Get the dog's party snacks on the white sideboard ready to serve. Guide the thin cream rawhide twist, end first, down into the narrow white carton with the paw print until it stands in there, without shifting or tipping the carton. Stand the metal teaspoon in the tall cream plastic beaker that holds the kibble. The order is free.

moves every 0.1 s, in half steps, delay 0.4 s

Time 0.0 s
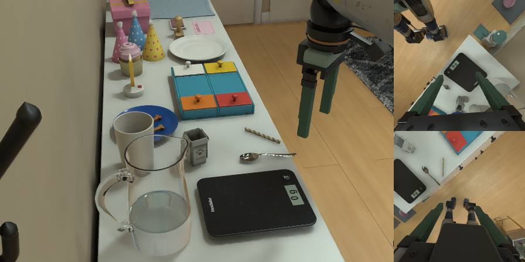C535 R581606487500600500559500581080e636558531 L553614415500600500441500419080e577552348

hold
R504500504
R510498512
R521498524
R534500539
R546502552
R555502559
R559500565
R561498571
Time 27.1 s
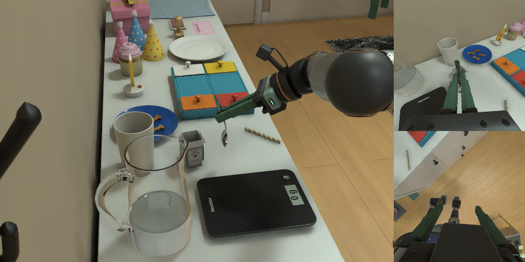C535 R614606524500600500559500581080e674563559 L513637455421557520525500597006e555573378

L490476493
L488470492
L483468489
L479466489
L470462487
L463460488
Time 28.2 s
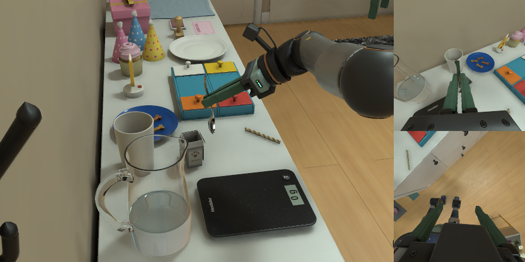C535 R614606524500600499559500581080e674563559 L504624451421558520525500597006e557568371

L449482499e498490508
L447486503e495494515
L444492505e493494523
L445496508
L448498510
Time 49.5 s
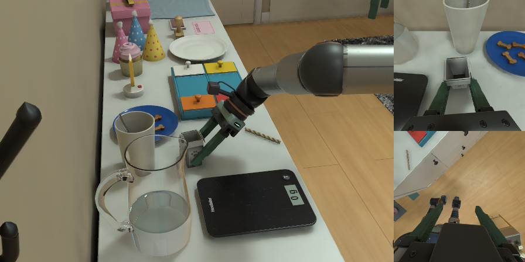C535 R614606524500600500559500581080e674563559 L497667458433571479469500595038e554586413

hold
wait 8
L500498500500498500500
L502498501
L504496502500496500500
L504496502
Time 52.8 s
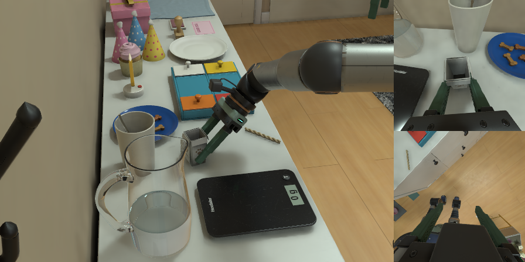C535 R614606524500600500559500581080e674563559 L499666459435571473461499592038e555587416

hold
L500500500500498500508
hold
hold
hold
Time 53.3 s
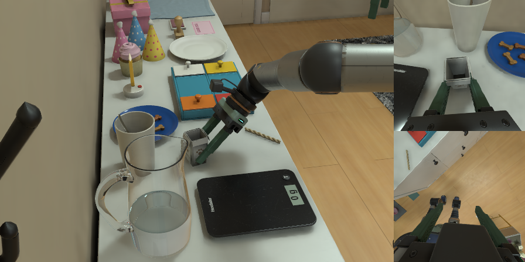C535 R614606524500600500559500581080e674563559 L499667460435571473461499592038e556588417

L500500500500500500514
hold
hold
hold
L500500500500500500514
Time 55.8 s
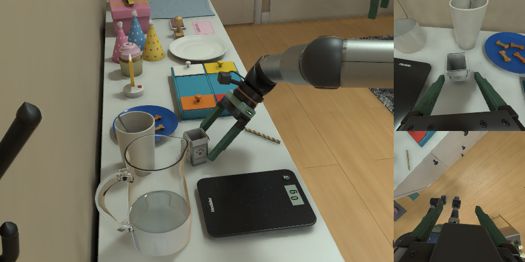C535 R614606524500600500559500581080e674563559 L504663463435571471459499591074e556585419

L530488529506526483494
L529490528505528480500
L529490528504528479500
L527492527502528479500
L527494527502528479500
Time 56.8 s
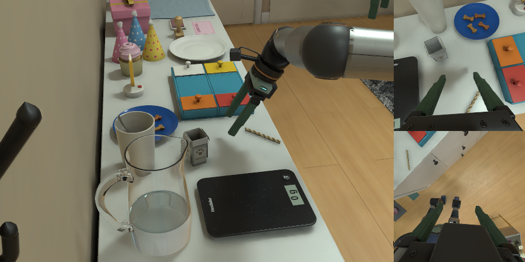C535 R614606524500600499559500581080e674563559 L521656477453588499498500600068e553577411

L521508524496528480495
L518510518495528479500
L517512515492528480495
L515514514492528480500
L513516513491528482495
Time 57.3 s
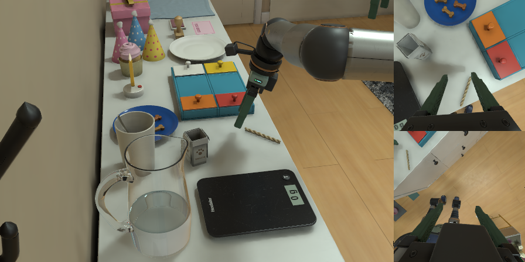C535 R614606524500600500559500581080e674563559 L528657484472596507524500597058e554578412

L512516508492524485500
L510516507493520487495
L506514505496514491500
L504514504496510494495
L502512501
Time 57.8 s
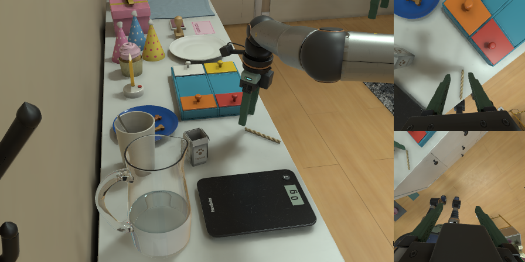C535 R614606524500600500559500581080e674563559 L533660488492600505549500587043e556583418

L501508503498502499495
hold
L500502500
hold
hold
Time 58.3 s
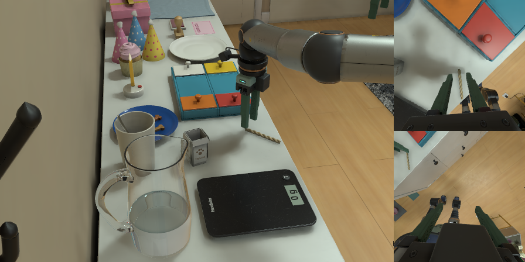C535 R614606524500600500559500581080e674563559 L535664489501600501559499581033e558586424

L500500500500500500495
L501504498
L501508498e500496500
L501510498
L503510499
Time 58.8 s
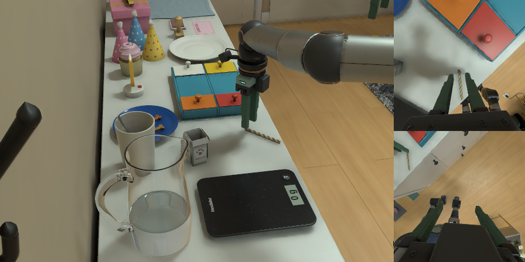C535 R614606524500600500559500581080e674563559 L534665489501600500559499581028e558587425

L503512499
L501512498499500502497
L501510498
L503510499500500500500
L503508499
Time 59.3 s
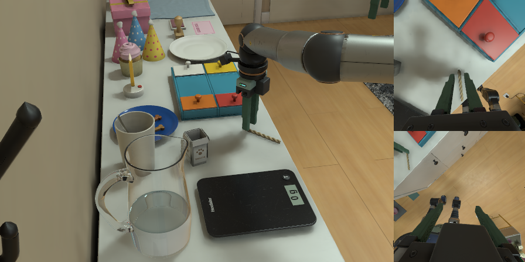C535 R614606524500600499559500581080e674563559 L535667489501600500559499581023e558587425

L503508499
L501506498
L500504500
hold
L500502500
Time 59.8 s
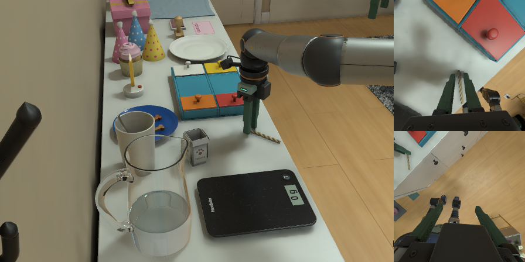C535 R614606524500600500559500581080e674563559 L535669489500600500559500581020e558588425

hold
hold
hold
L499500502500500500495
hold
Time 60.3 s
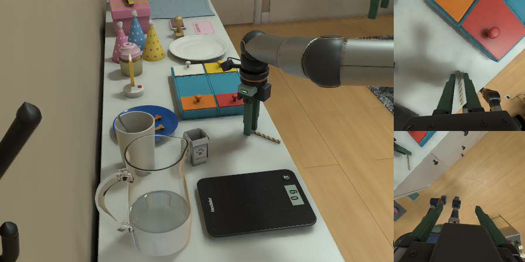C535 R614606524500600500559500581080e674563559 L536671489500600500559500581020e559589425

L499500502
hold
hold
L500500500500500500495
hold
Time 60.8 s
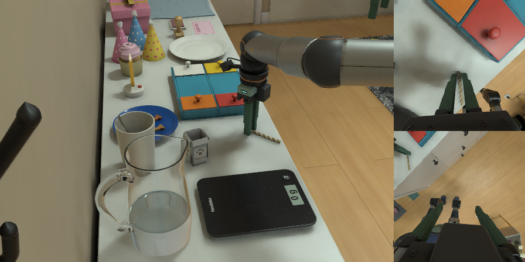C535 R614606524500600500559500581080e674563559 L535671489500600500559500581015e559589425

L500500500500500500497
hold
hold
hold
L498498499
L496494500
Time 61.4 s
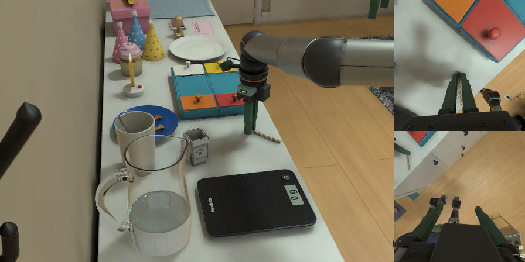C535 R614606524500600500559500581080e674563559 L535671489500600500559500581009e559589425

L496486500503500504500
L495480502504498504500
L489476499507498508500
L487472498508498511500
L484468496509496513500
L481466497512496517500
L476464495514496521500
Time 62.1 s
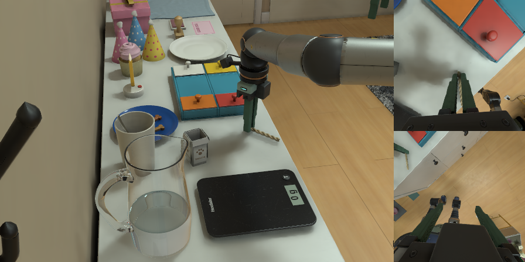C535 R614606524500600500559500581080e674563559 L534668489498600502559500581008e558587423

L475464492515494523500e488468461
L475464492515494523500
L478466491515494523500
L477468488514494525500
L477468488514494525500
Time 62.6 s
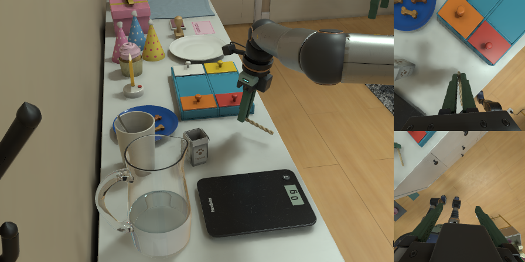C535 R614606524500600499559500581080e674563559 L529659488484598512556499583008e554581414

L475468487514494525500
L475470487514494525500
L473470487514494525500
L473468487514494525500
L477468484512494526500
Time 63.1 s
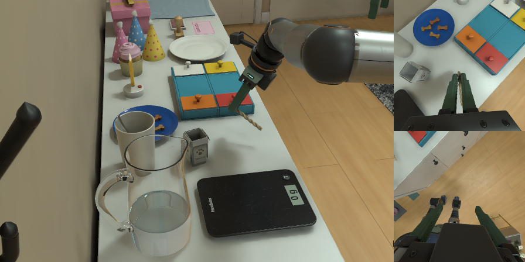C535 R614606524500600499559500581080e674563559 L523650485461589524551500586008e552575403

L481470484512494526500
L480472481513494527500
L480472481513496527500
L480470481512494526500
L481472479512494526500
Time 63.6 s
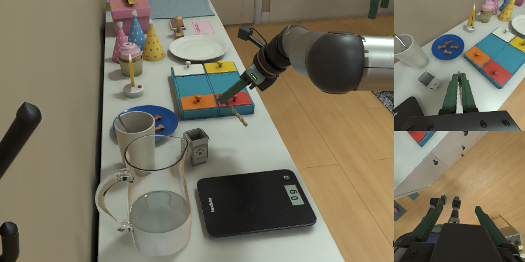C535 R614606524500600499559500581080e674563559 L516641482440573532547500588008e552574395

L482474478512494526500
L484474479512494526500
L487476478512494526500e502506487
L486478475511494528500e503510490
L486478475510496525500
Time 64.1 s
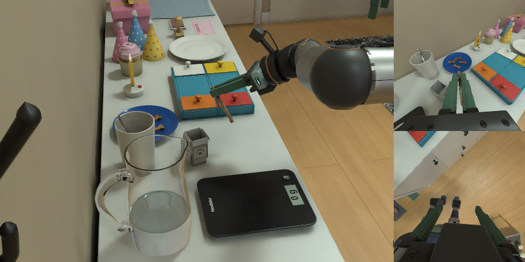C535 R614606524500600499559500581080e674563559 L511633477422552536542500591008e553577388

L485482477507496521500
L484486479506496519500
L480490481506496514500
L479494480504498511500
L480500481503498508500
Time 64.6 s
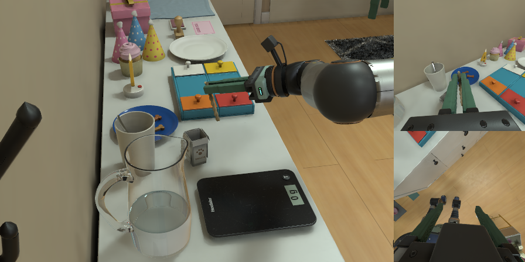C535 R614606524500600499559500581080e674563559 L506627470411528536538500593008e553580384

L481502484
L481502488
L484504492
L487506491
L490508493
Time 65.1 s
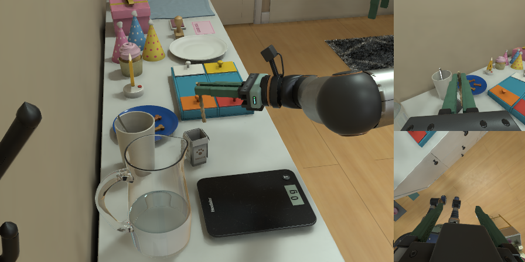C535 R614606524500600500559500581080e674563559 L501624465407514535535500594008e554582381

L494506495
L496502498
hold
L500500500
hold
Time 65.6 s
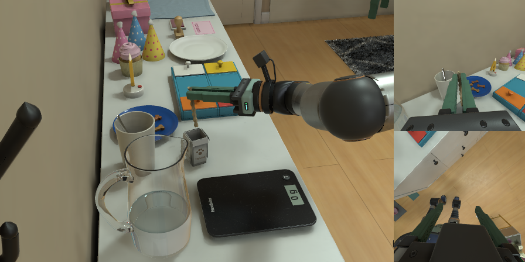C535 R614606524500600500559500581080e674563559 L497626462407514535535499594008e554583379

hold
hold
L500502500
L500506500
L502510501
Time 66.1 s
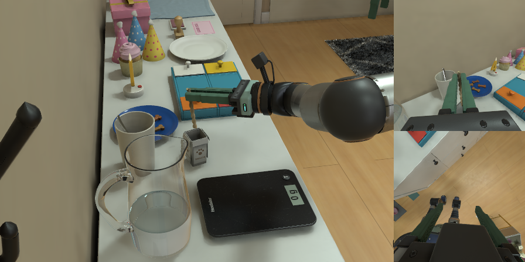C535 R614606524500600500559500581080e674563559 L497626462407514535535500594008e555583378

L502514501
L500516500
L500518500
L501520498
L503524499
